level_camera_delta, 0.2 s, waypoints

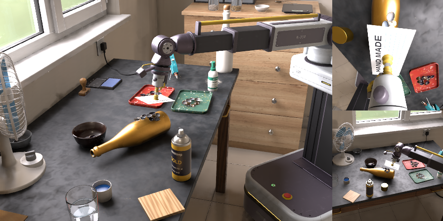R -55 584 1227, -18 97 -15, -87 -8 48, 0. Camera 716, -1 46 89, 100 3 0

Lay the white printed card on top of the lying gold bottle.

R507513484500500500500
